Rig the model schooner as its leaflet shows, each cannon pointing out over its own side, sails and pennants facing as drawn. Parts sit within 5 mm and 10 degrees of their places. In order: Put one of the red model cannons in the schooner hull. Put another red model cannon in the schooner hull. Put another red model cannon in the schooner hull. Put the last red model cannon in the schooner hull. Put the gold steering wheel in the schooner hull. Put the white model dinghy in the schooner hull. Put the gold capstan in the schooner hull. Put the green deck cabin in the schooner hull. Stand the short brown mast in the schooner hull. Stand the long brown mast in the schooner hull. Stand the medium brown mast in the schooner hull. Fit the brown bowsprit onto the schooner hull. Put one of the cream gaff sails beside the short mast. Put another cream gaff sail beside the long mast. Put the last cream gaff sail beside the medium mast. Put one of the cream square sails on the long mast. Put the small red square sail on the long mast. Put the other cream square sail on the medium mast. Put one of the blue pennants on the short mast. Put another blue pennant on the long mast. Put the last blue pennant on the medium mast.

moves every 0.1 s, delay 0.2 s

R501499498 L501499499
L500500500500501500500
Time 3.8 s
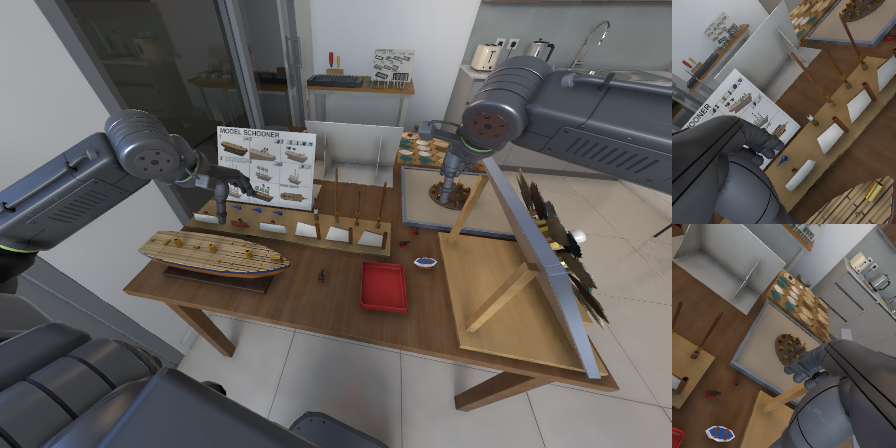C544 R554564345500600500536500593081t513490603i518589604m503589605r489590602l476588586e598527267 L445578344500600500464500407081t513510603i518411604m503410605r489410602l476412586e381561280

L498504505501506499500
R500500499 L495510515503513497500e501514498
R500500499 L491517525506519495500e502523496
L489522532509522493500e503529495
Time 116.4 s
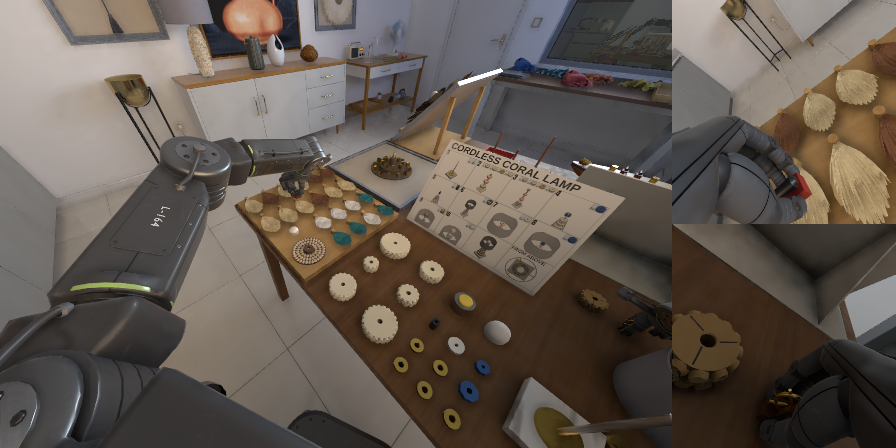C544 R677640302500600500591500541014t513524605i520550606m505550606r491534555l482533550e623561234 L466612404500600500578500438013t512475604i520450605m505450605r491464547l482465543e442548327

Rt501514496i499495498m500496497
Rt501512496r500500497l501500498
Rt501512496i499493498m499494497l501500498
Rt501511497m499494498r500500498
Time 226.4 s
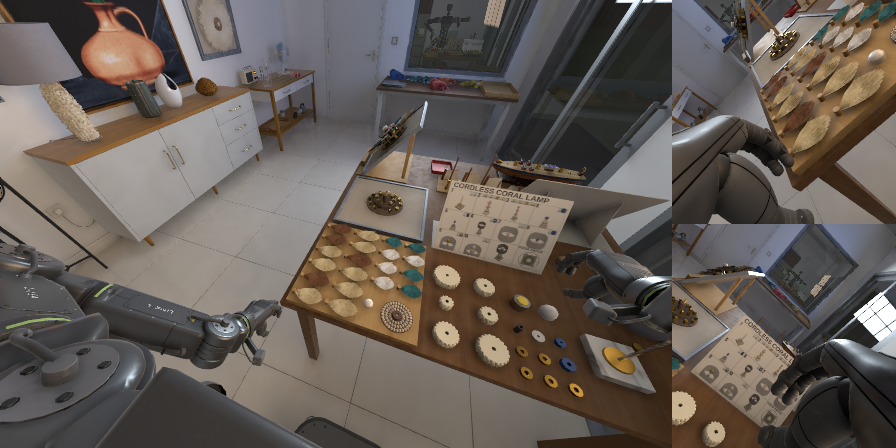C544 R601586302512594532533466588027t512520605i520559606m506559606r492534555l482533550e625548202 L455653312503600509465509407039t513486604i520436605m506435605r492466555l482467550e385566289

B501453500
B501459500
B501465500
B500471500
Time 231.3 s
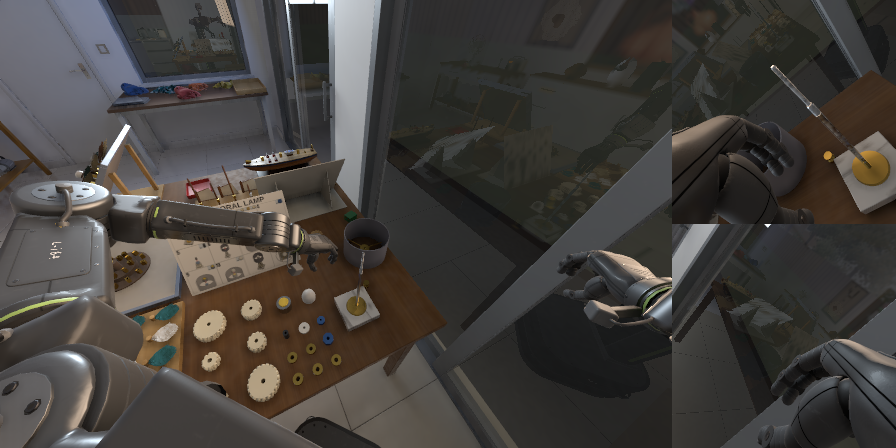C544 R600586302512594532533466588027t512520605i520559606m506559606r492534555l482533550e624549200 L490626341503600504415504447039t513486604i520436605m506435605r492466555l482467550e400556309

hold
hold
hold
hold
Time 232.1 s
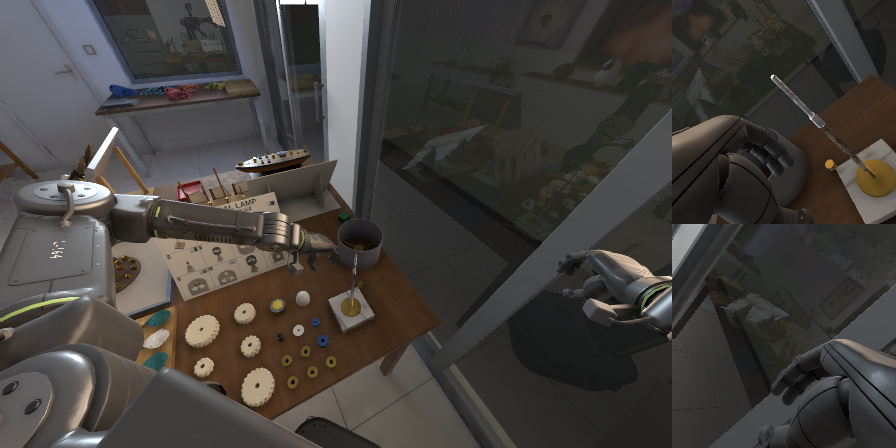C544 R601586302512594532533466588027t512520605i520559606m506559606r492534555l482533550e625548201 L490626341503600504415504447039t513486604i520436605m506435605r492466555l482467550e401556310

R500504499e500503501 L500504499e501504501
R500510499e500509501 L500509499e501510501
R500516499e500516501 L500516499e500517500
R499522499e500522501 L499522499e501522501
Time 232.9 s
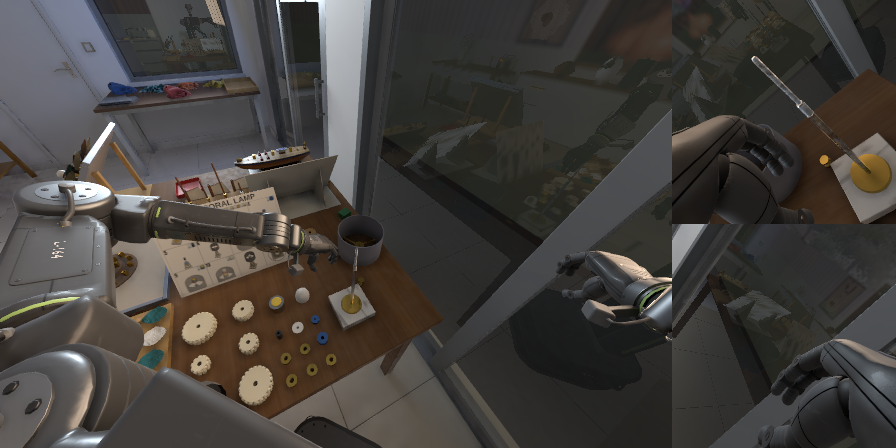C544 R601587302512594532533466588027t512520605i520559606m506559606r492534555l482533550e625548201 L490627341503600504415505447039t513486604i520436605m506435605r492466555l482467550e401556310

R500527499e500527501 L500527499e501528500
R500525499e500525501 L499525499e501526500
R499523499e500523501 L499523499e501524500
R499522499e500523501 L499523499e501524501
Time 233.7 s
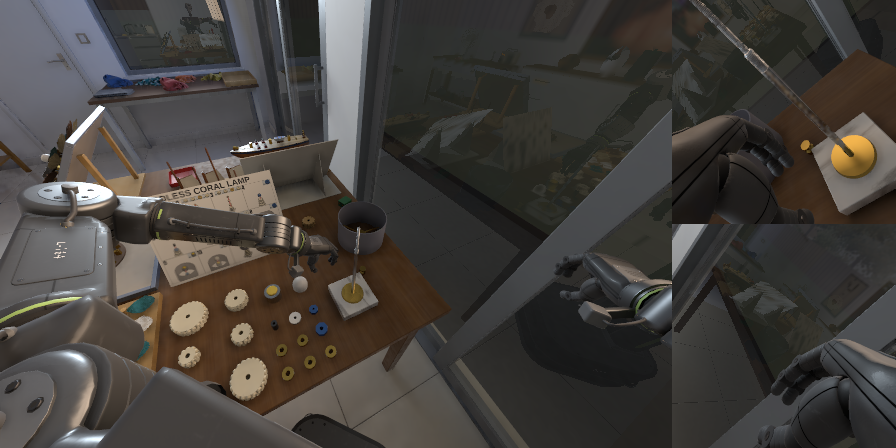C544 R601587302512594532533466588027t512520605i520559606m506559606r492534555l482533550e625549202 L490628341503600504415505447039t513486604i520436605m506435605r492466555l482467550e402557310

R500527499e500528501 L499527499e500529500
R499528499e500528501 L499528499e500528500
R499527499e500528501 L499527499e500528500
R499527499e500528501 L500527499e501528501
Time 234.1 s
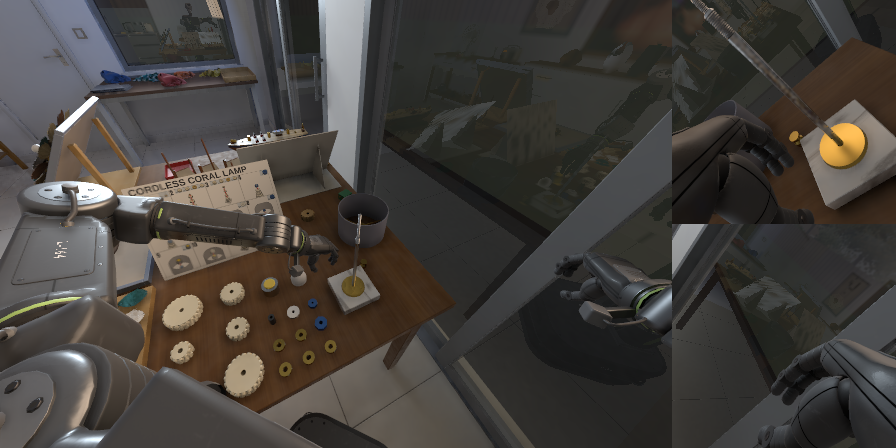C544 R601587302512594532533466588027t512520605i520559606m506559606r492534555l482533550e625549201 L490628341503600504415505447039t513486604i520436605m506435605r492466555l482467550e402557310

R500524499e500527500 L500524499e500527500
R500520499e500525500 L500520499e500524500
R500514499e500518500 L500514499e500518500
hold
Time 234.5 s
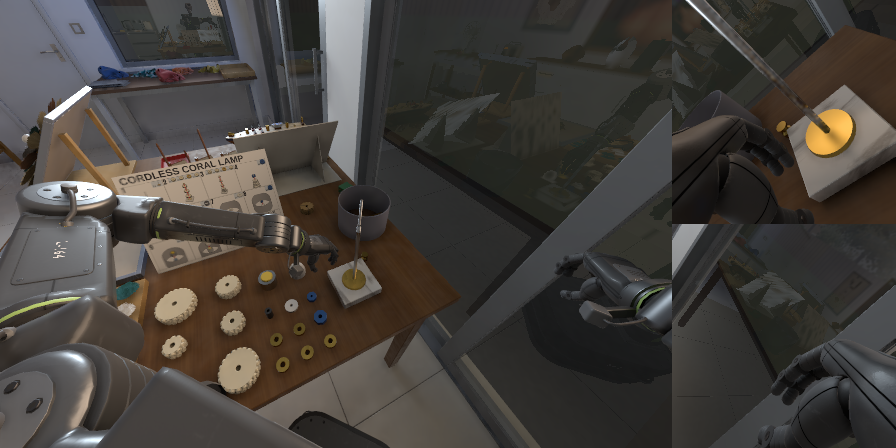C544 R601587302512594532533466588027t512520605i520559606m506559606r492534555l482533550e625548201 L490627341503600504415505447039t513486604i520436605m506435605r492466555l482467550e402556310

hold
hold
R499500499
hold
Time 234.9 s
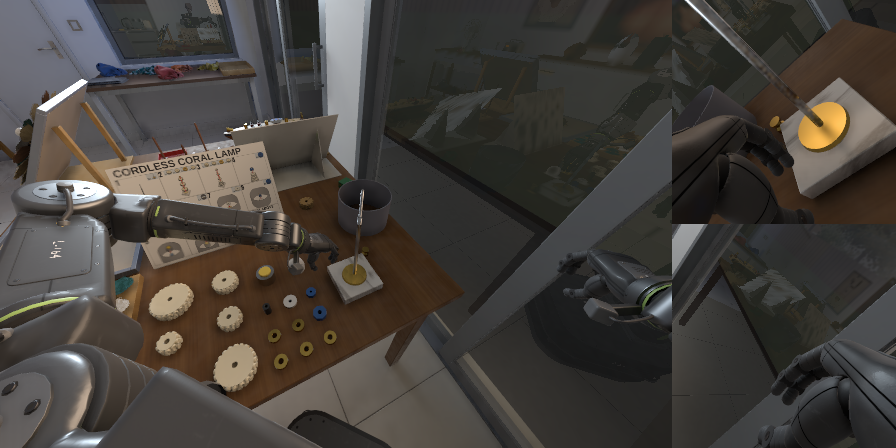C544 R601586302512594532533466588027t512520605i520559606m506559606r492534555l482533550e625548201 L490626341503600504415505447039t513486604i520436605m506435605r492466555l482467550e401556310

hold
L507500506500504500500t500498500
L516499514500509501500t500492499i500503500m500503500r500500499
L528499525499515501500t500498500i500501500m500501500r499500500
L536499533499519502500t500493499i500504500m500504500r500500499l501500499
L542497539499521501500t500503500i500499500m500500501r500500501l501500500
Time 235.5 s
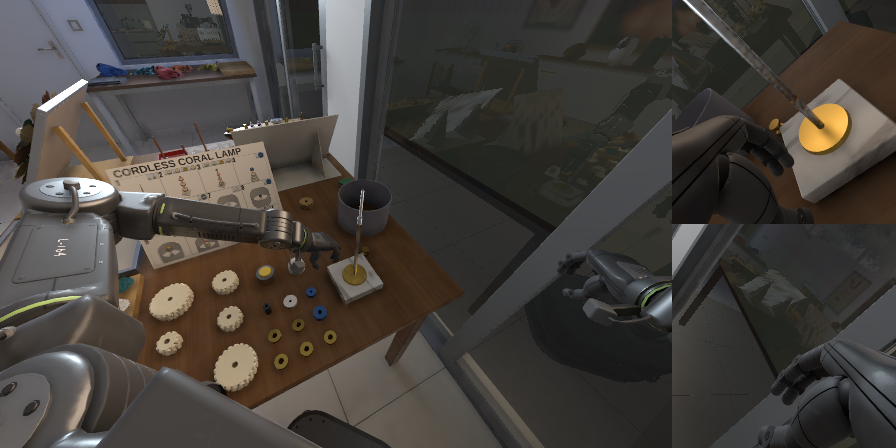C544 R601586302512594532533466588027t512520605i520559606m506559606r492534555l482533550e625548202 L492626343503600504414504449037t513485604i520436605m506435605r492466555l482467550e404555312

L545494540500522501500i500499500
L545495538500523501500m500499500l500500501
L543496534500524501500
L538500529500523500500
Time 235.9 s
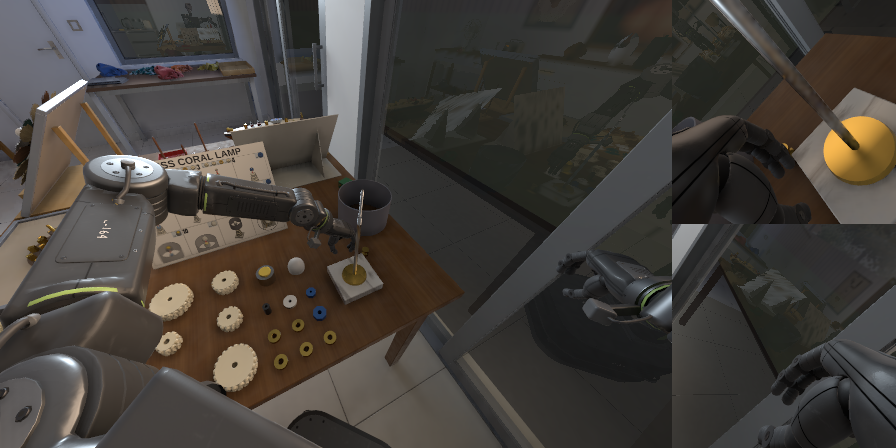C544 R601586302512594532533466588027t512520605i520559606m506559606r492534555l482533550e625548201 L506626355501600501404501473033t513483604i520437605m506437606r492466555l482467549e420552322

L531504523500520500500
L522508516500515500500
L513510510500510500500
L506508505
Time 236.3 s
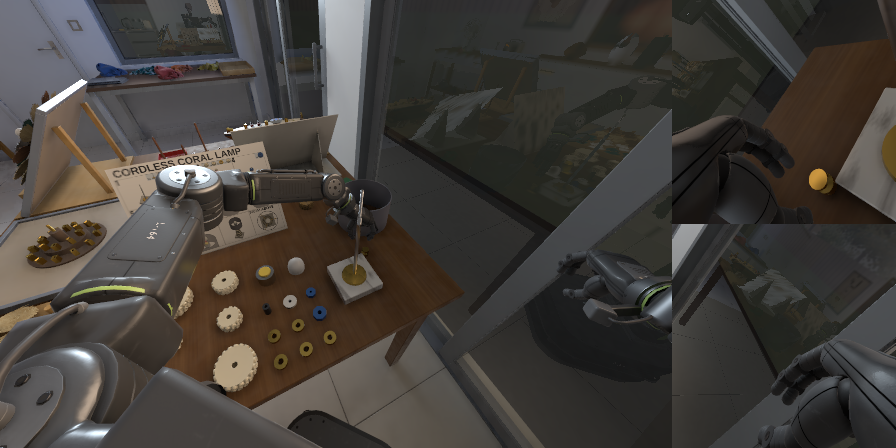C544 R601586302512594532533466588027t512520605i520559606m506559606r492534555l482533550e625548201 L519625367500600500400500499035t513484604i520437605m506437605r492466556l482467550e438561327

hold
hold
hold
hold
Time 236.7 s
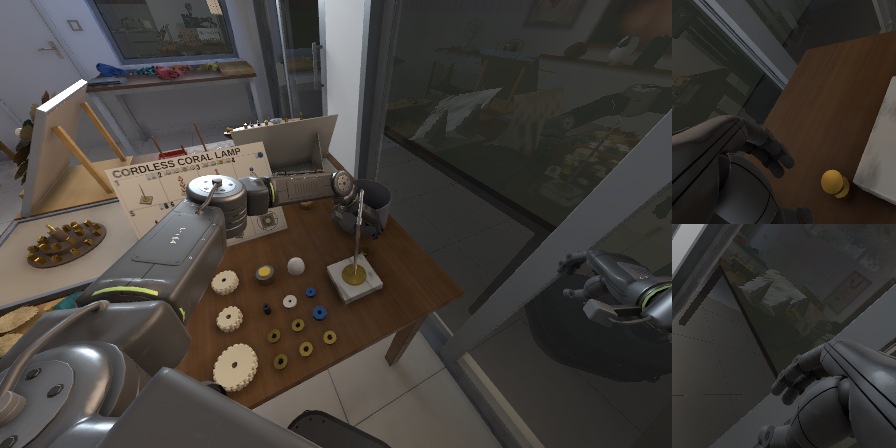C544 R601586302512594532533466588027t512520605i520559606m506559606r492534555l482533550e625548201 L523628369500600500400500508035t513484604i520437605m506437605r492466556l482467550e446565327

L497507491
L496515484
L495522481e491507498
L495524484e495509498
L496524489e499511498
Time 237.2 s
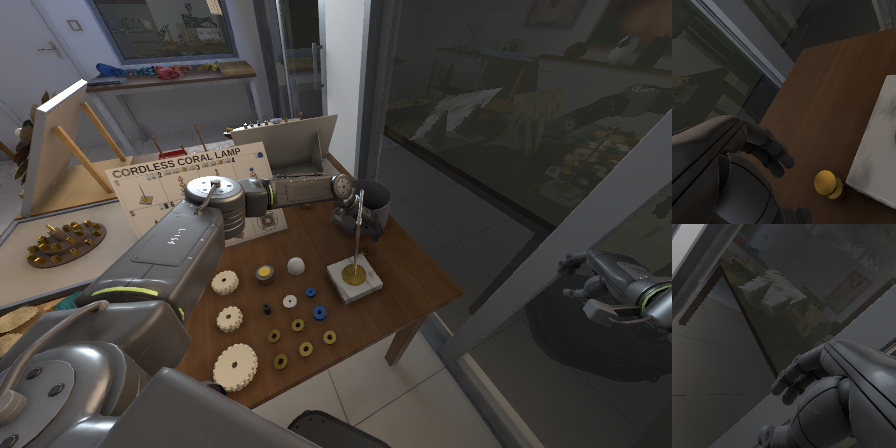C544 R601586302512594532533466588027t512520605i520559606m506559606r492534555l482533550e625548201 L522630367499600500400499508035t513484604i520437605m506437605r492466556l482467550e444565327

L498522494e503512498
L500515496e503509498
Le503505499
hold
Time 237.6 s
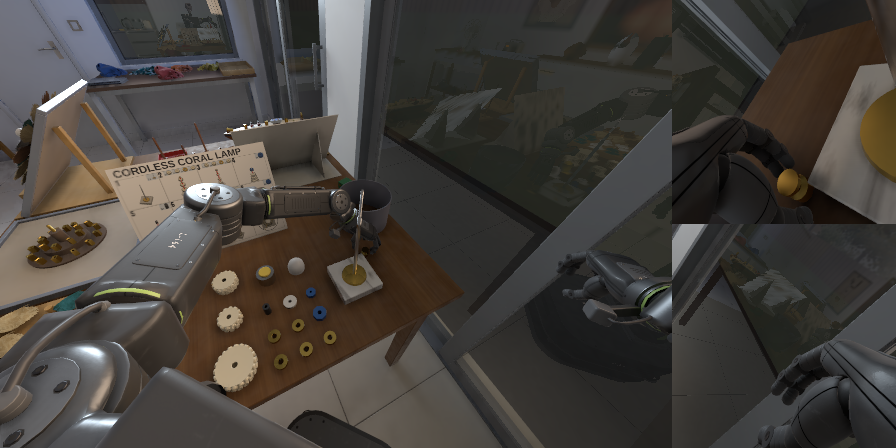C544 R601586302512594532533466588027t512520605i520559606m506559606r492534555l482533550e625548201 L521639363499600500400499508035t513484604i520437605m506437605r492466556l482467550e443569326

hold
hold
L499499500t500498500i500502500m500503500
L500499500t500496500i500504500m500505500
Li500504500m500505500
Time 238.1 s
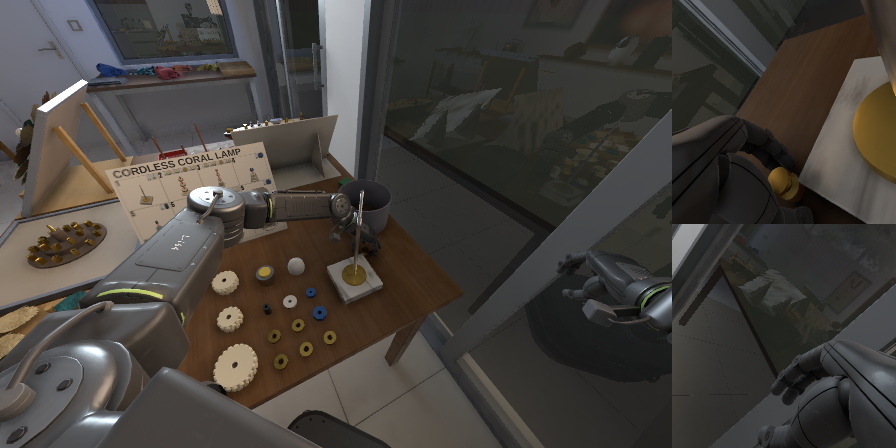C544 R601586302512594532533466588027t512520605i520559606m506559606r492534555l482533550e625548201 L522641363500600500400500508035t513484604i520437605m506437605r492466556l482467550e443570326

Lt500496500i500504500m500505500
Lt500497500i500504500m500505500
Lt500497500i500504500m500505500
Lt500497500i500504500m500505500
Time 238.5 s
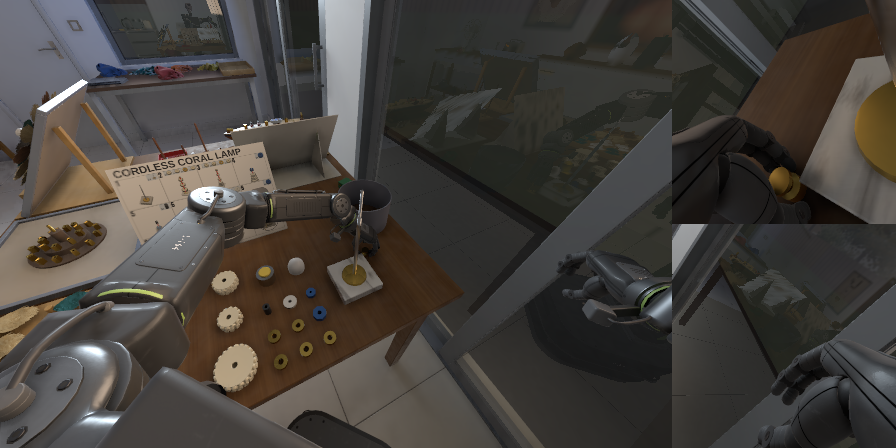C544 R601586302512594532533466588027t512520605i520559606m506559606r492534555l482533550e625548201 L522641363499600500400499508026t513480604i520441605m506443605r492466556l482467550e443570326

Lt500497500i500504500m500505500
Lt500499500i500504500m500500499
Lt499502500i500504500m500500499
hold
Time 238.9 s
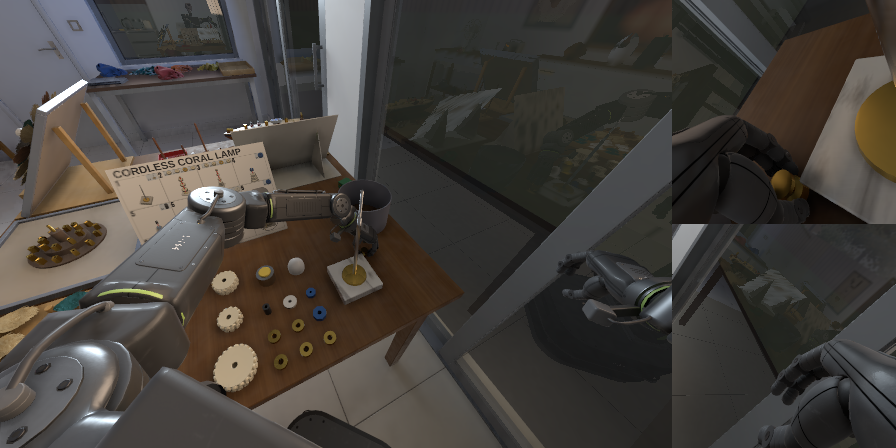C544 R601586302512594532533466588027t512520605i520559606m506559606r492534555l482533550e625548201 L522641363500600500400499508019t513478604i520446605m506448606r492466556l482467550e443570326

Lt500494499i500501499m500503499r500500499
L499500500t501492499i500501499m500504499r500500498l500500498
Lt501494499r500500497
Li499502499l501500498
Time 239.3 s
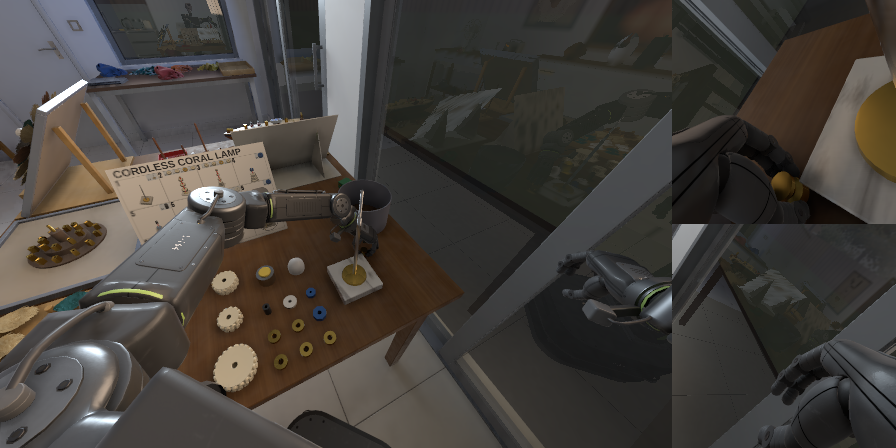C544 R601586302512594532533466588027t512520605i520559606m506559606r492534555l482533550e625548201 L522641363500600500400499508018t512479604i520449605m506448605r492466556l482467550e443570326

Lt500495499i499503499m499504499r500500498l501500498
Lt500493499r500500498
Lr500500498l500500498
Li500504499r500500498l500500498
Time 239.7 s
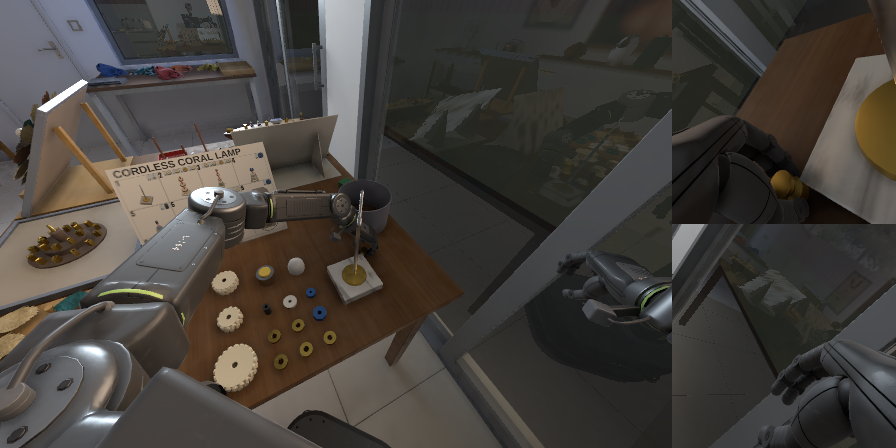C544 R601586302512594532533466588027t512520605i520559606m506559606r492534555l482533550e625548201 L522641363500600500400499508016t513478604i519448605m505449605r492466552l483467547e444570326

Lt500493498r500500498
Lm500504499l500499499
Lr500499498l500499499
R499497499 L499498499t500491498i499504499m500505498
R498488499 L500490499t500488497i499505498m500506497l500499499
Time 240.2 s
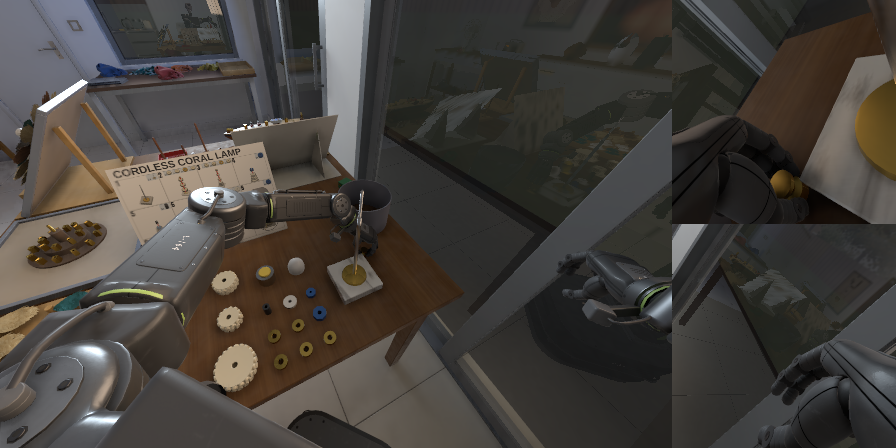C544 R601586302512594532533466588027t512520605i520559606m506559606r492534555l482533550e625548201 L522641363500600500400499508015t513477604i520449605m505450605r492466550l482467545e444570326

R497477500 L500479499i499506498r499499499l500499499
R496462501 L500465499t500487496m500507497
R495450501 L500454498l500499499e492473503
R496441501 L501447498r500499499e493470503
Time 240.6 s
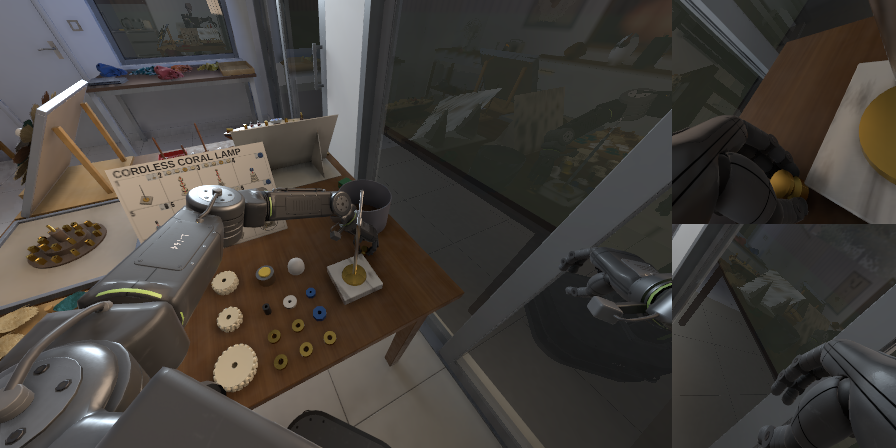C544 R600583302512594532533466588027t512520605i520559606m506559606r492534555l482533550e625548201 L522638363499600500400499508015t512477604i520449604m505450605r492465548l482466544e443569326

R497437501 L500446499t501486496i498507498m500508497e494471502
R499435502 L499454500t501485496m500508496e497477502
R500433502 L498465500
R502433501 L498479499
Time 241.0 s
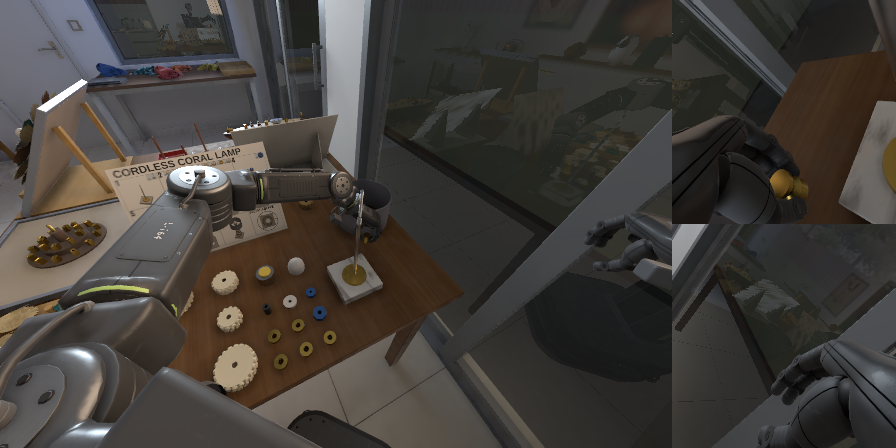C544 R600564303512594532533466588027t512520605i520559606m506559606r492534555l482533550e625542203 L522622363500600501400500508014t512476604i520449605m505450605r491464547l482465543e440559327

R503432499 Lt501487497i499506499m499507497
R504433498e492470508 Lt501490498i500505499m499506498
R504433497 Lm499506497
R502433496 Lt501489497i499505498
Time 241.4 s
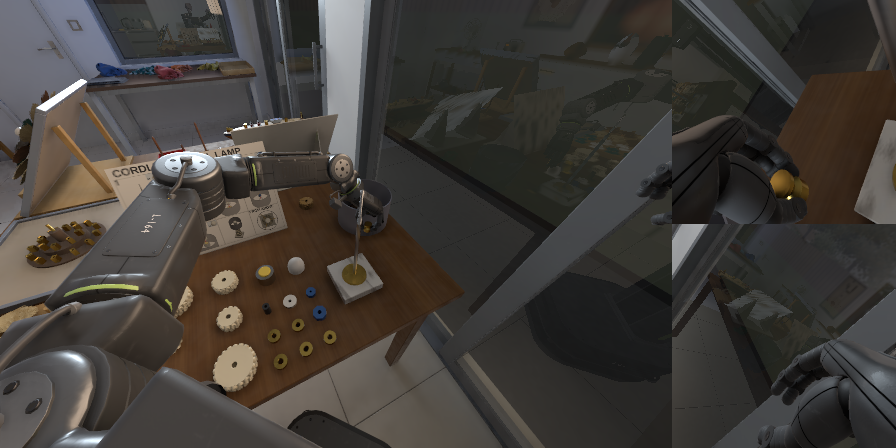C544 R601541304512594531533466588027t512520605i520559606m506559606r492534555l482533550e623533206 L522612363499600500400499508015t512476604i519449605m506450605r491464547l482465543e438554327

R499433495
R497435496e485466511
R496439497e481463508
R496450497e481467504
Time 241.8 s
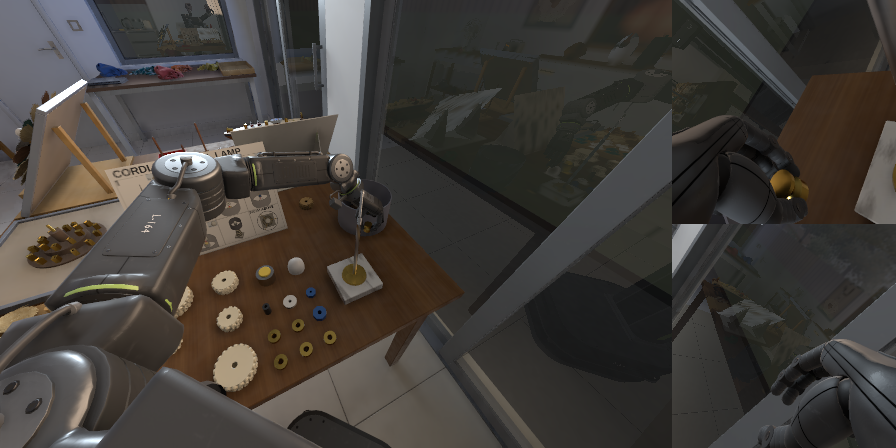C544 R602519303512594531533466588027t512520605i520559606m506559606r492534555l482533550e620523210 L522613363499600500400499508015t512477604i520449605m505450605r491464547l482465543e438554327

R497462497e484474502
R498477498
hold
hold
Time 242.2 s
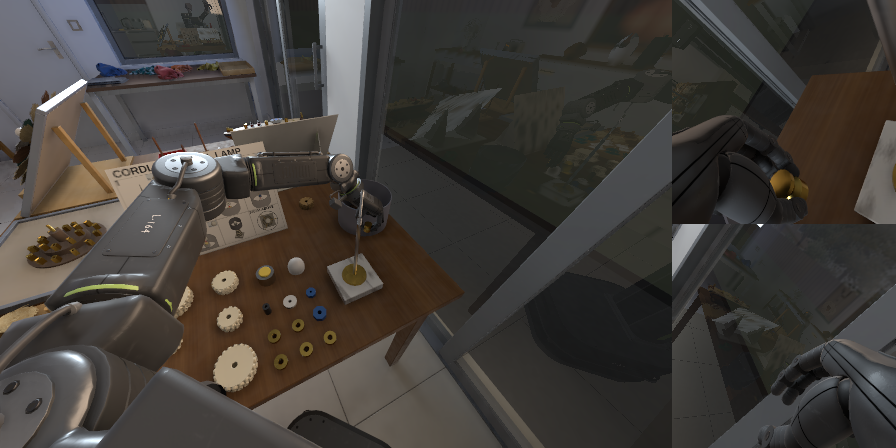C544 R601502302512594531533467588027t512520605i520559606m506559606r492534555l482533550e614511211 L522613363500600500400499508015t512476604i520449605m505450605r491464547l482465543e439554327

R500499499
hold
hold
B500500502
B500499507
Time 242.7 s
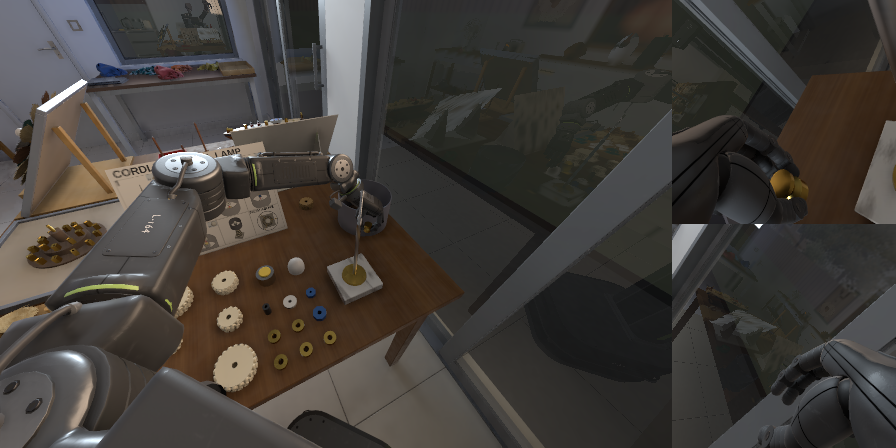C544 R601498302512594532533466588027t512520605i520559606m506559606r492534555l482533550e613510211 L522613363499600500400499508015t512476604i520449605m505450605r491464547l482465543e438554327

B501497514
B502495521
B503493529
B503492536
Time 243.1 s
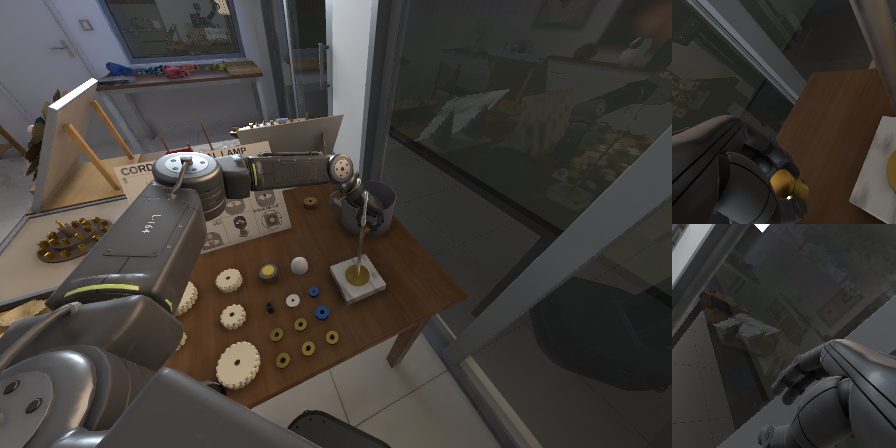C544 R601498302512594532533466588027t512520605i520559606m506559606r492534555l482533550e613510211 L522613363500600500400500508015t512476604i520449605m505450605r491464547l482465543e439554328

B503490542
B504489549
B505488555
B505487560
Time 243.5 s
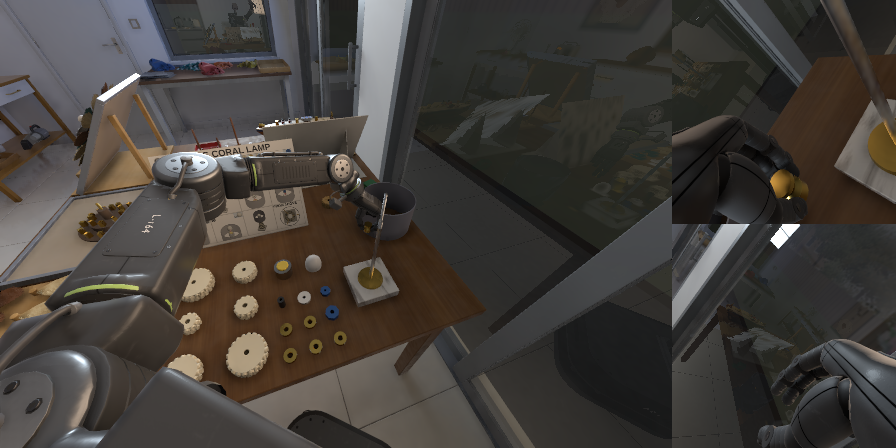C544 R601498302512594532533466588027t512520605i520559606m506559606r492534555l482533550e612510209 L522613363500600500400500508015t512476604i520449605m505450605r491464547l482465543e440554328

B505486565
B506485570
B506484573
B507483576
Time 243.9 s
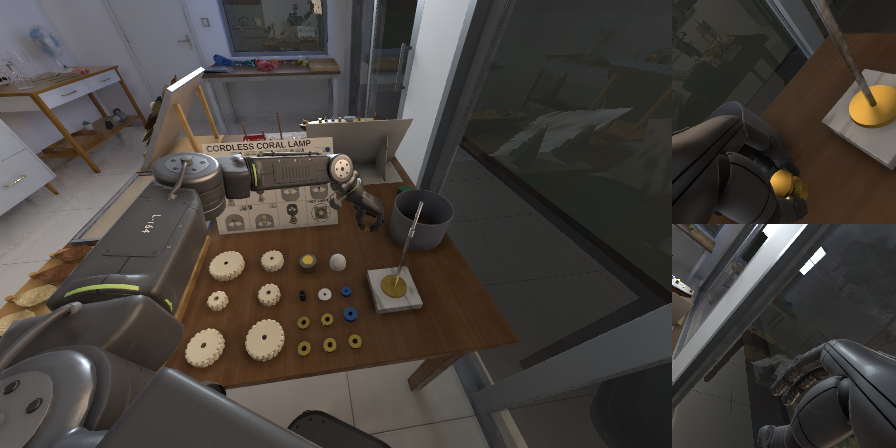C544 R601498302512594532533466588027t512520605i520559606m506559606r492534555l482533550e611510208 L522613363500600500400499508015t512476604i520449605m505450605r491464547l482465543e441554329

B507482579
B507482582
B507482583
B508482583
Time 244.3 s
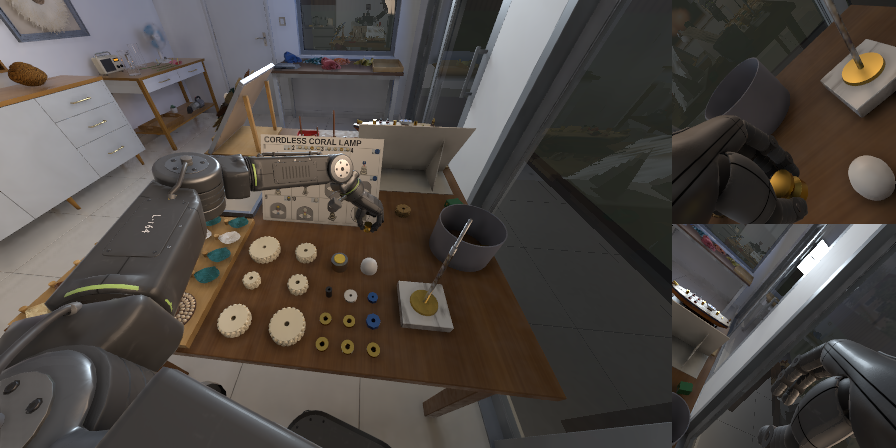C544 R601498302512594532533466588027t512520605i520559606m506559606r492534555l482533550e611510208 L522613363500600500400500508015t512476604i520449605m505450605r491464547l482465543e441554329

B508482583
B507482582
B507482580
B507483578
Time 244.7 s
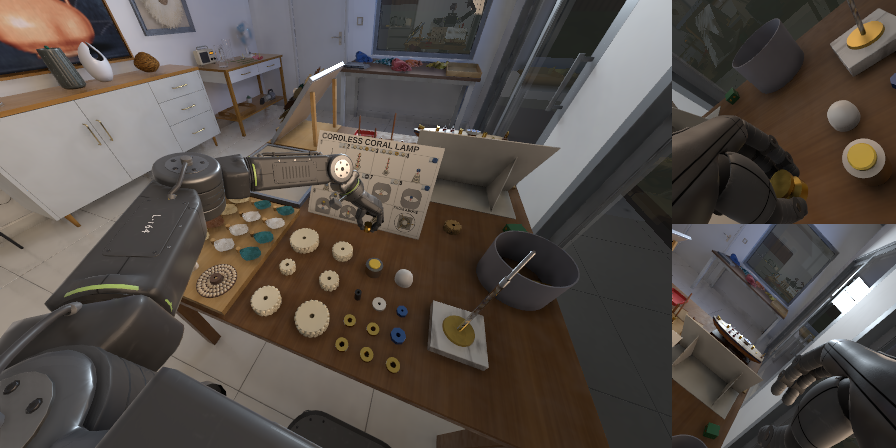C544 R601498302512594532533466588027t512520605i520559606m506559606r492534555l482533550e613510212 L522613363500600500400500508015t512476604i520449605m505450605r491464547l482465543e439554327

B507483576
B506484573
B506485569
B505486563
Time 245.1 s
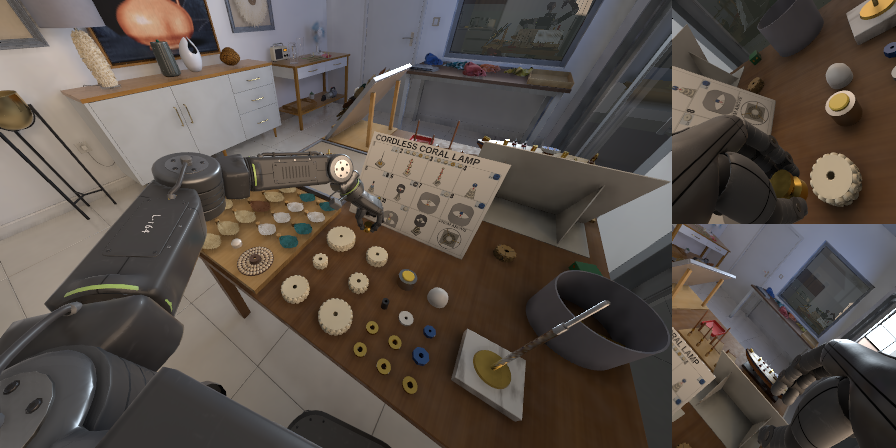C544 R601498302512594532533466588027t512520605i520559606m506559606r492534555l482533550e611510208 L522613363500600500400500508015t512476604i520449605m505450605r491464547l482465543e441554329

B505487558
B504489553
B504490547
B503491541
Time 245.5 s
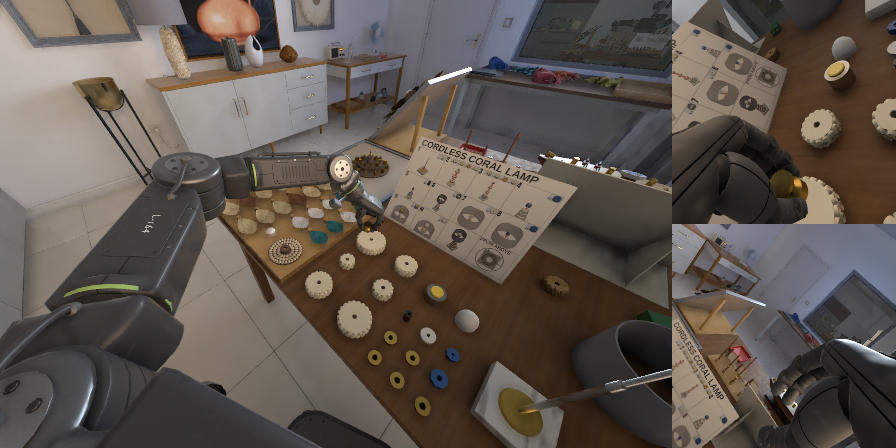C544 R601498302512594532533466588027t512520605i520559606m506559606r492534555l482533550e612510209 L522613363500600500400500508015t512476604i520449605m505450605r491464547l482465543e440554328

B503492534
B502494527
B502496519
B501497512
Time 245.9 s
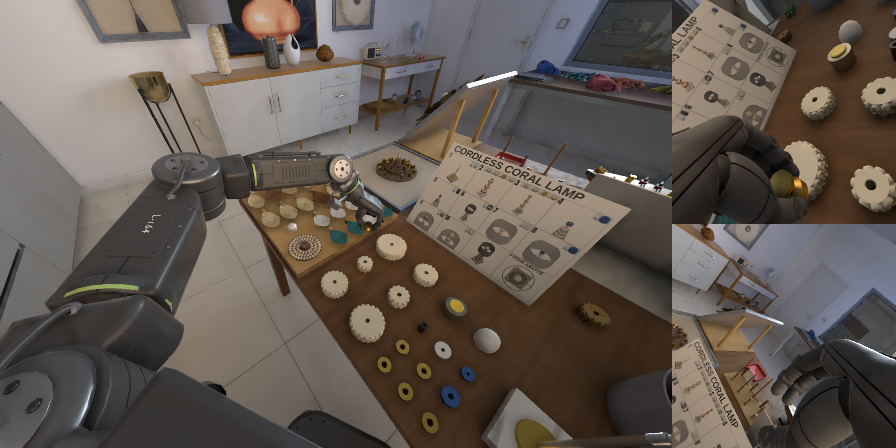C544 R601498302512594532533466588027t512520605i520559606m506559606r492534555l482533550e612510210 L522613363500600500400500508015t512476604i520449605m505450605r491464547l482465543e439554328

hold
Lt499489497m500507497
hold
hold
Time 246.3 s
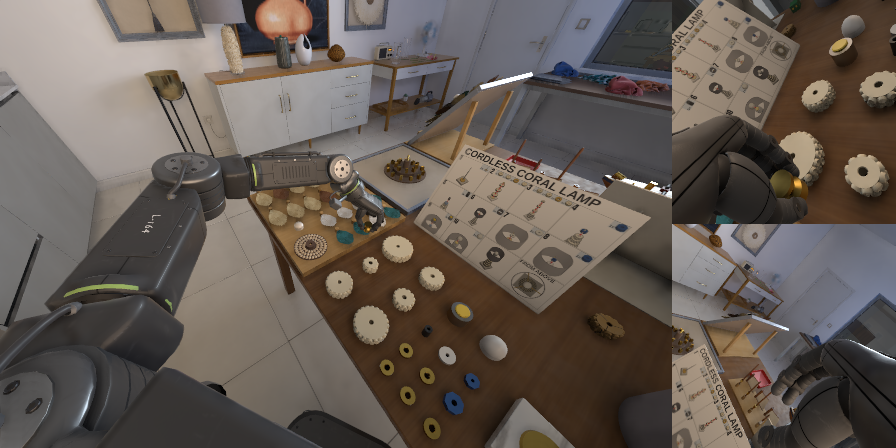C544 R601498302512594532533466588027t512520605i520559606m506559606r492534555l482533550e613510211 L522613363500600500400500508015t512476604i520449605m505450605r491464547l482465543e438554327

hold
R508508500500503501500t500498500i500501500m500501500
R518518501501507502500t500492500i500507500m500507500
R529530502502512503500t500487500i500512500m500512500
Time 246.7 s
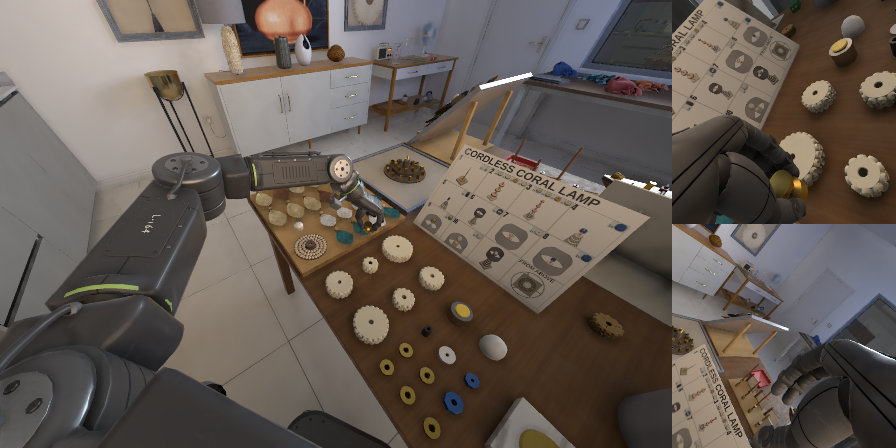C544 R601498302512594532533466588027t512520605i520559606m506559606r492534555l482533550e613510211 L522613363500600500400500508014t511476604i520449605m505450605r491464547l482465543e439554327

R536539504502515504500t501484500i500516500m500516500
R542545505502517504500t501486500i500514500m500514500
R545547505502518505500e512523494 Lt501489497
R547547505502518504500t500495499
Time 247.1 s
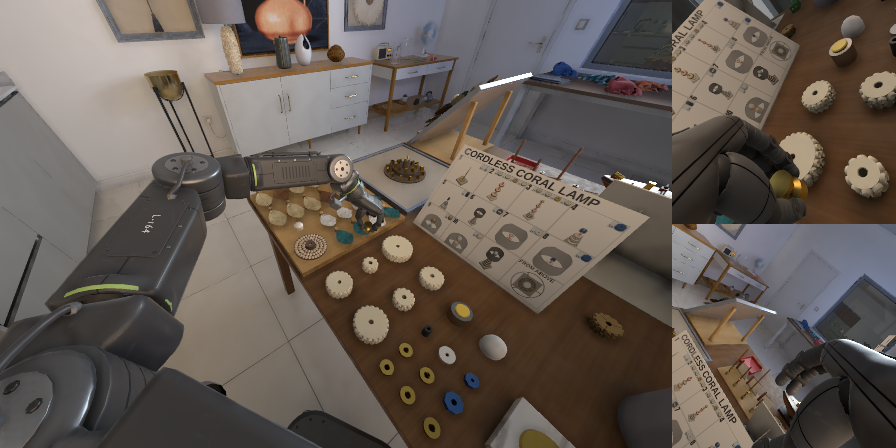C544 R611509303513594532546466582056t513505605i520574606m506574606r492534555l482533550e616515210 L522613363500600500400500508014t511476604i520449605m505450605r491464547l482465543e438554327

R548546504502518504500
R549547504502517504500
R549547504502517504500
R549547505502517504500
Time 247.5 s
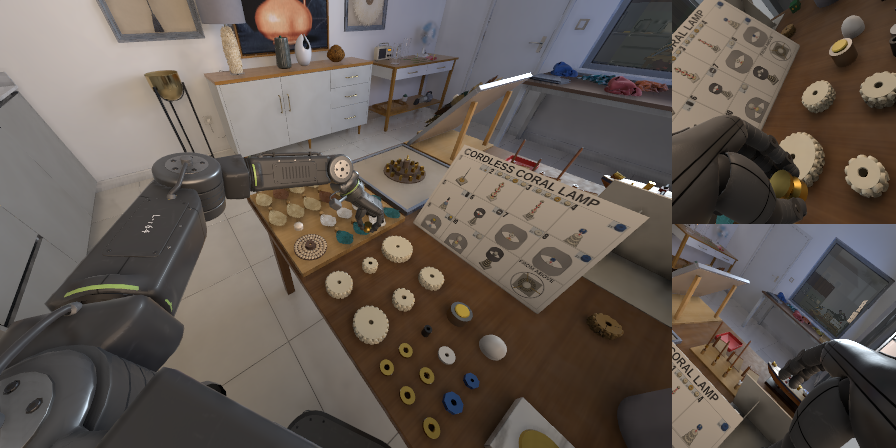C544 R628525305514594531564467569069t513499604i520580606m506580606r492534555l482533550e620524208 L522613363500600500400500508014t511476604i520449605m505450605r491464547l482465543e438554327

R549545505502517504500
R549545504502517504500e503510506
R549546503502518504500
R548546504502518504500
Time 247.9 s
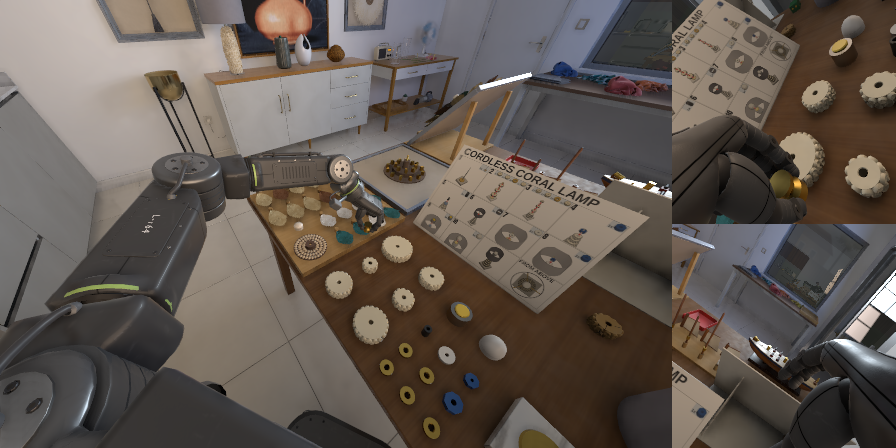C544 R645542307515594530578470554069t513498604i520580606m506580606r492534555l482533550e623531208 L522613363499600500400499508014t511476604i520449605m505450605r491464547l482465543e438554327

R548546504502518504500
R548547503502518504500
R548547502503518504500e503512522
R547547500503518504500e503516524
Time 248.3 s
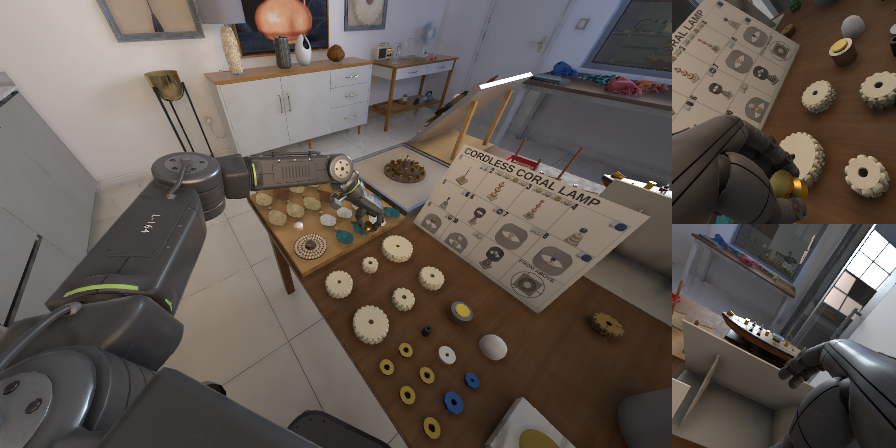C544 R660556309516594529588474539069t513498604i520580606m506580606r492534555l482533550e624534212 L522613363499600500400499508014t511476604i520449605m505450605r491464547l482465543e438554327

R546548498503519504500
R545549495503520504500 Lt502489497
R543549492503521504500
R541548486503521504500
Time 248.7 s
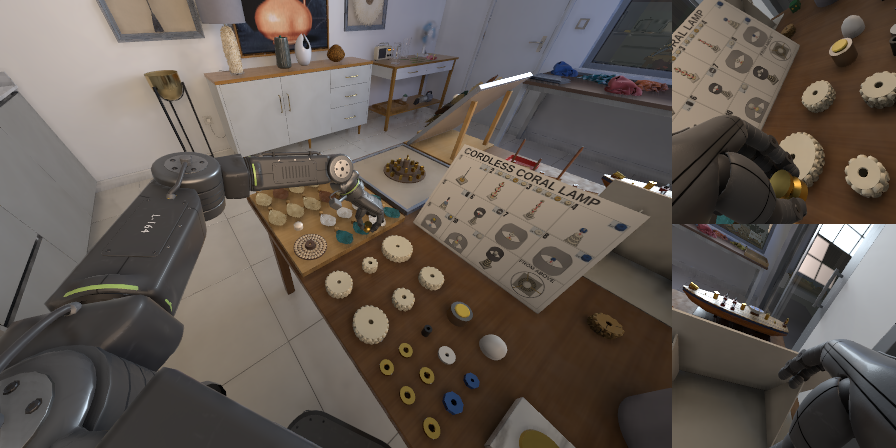C544 R678575309516595528597479515069t513498604i520580606m506580606r492534555l482533550e624538219 L522613363499600500400499508014t511476604i520449605m505450605r491464547l482465543e438554327

R539547479503522505500
R534547471503523505500
R529547464503523505500
R522546457502523505500
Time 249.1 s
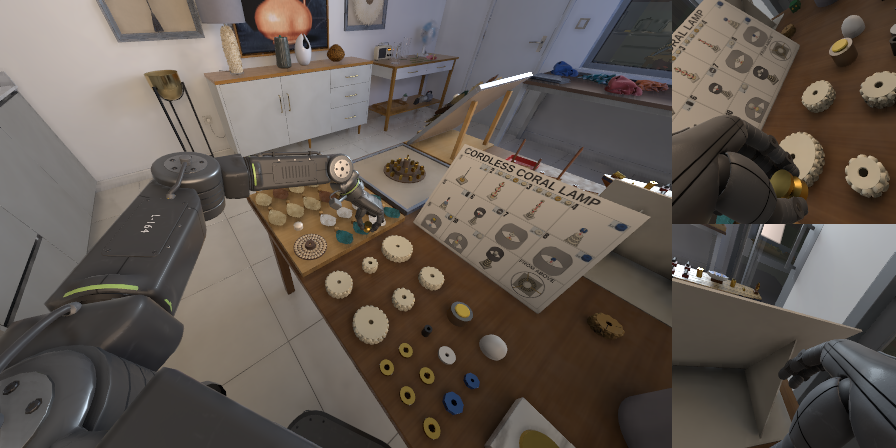C544 R693592303517595527598485490069t513498604i520580606m506580606r492534555l482533550e624544227 L522613363499600500400499508014t512476604i520449605m505450605r491464547l482465543e438554327

R515543452502522505500e502515497 Lt500488496m500508496
R508542448502521505500e504515488
R503541446502520505500e504514481 Lt500487496
R500539445502519505500e502514477
